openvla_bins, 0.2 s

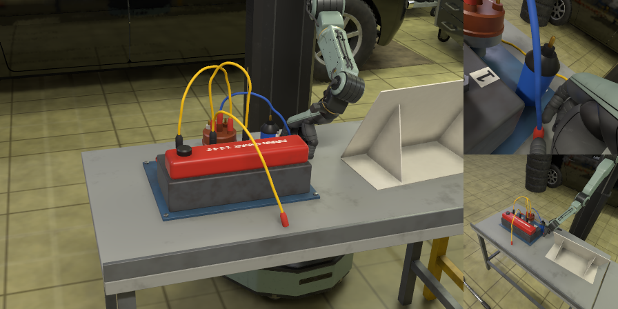R 181 8 1789, -15 95 26, -60 -30 74, 14, tips 22 34 128, 23 80 130, 7 53 89, -13 48 79. Base. Camera 843, 2 -89 -46

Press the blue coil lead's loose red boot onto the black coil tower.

126 132 129 128 128 128 31 128 127 128 128 128 128 128 128 128 128 128 128 128 128 128
